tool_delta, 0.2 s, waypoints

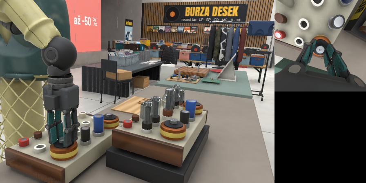R -198 283 563, 0 100 0, 95 0 -32, 36. Base. Camera 409, 1 25 97, 100 -4 0

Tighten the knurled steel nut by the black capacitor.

R500500500500500501464 B500500500
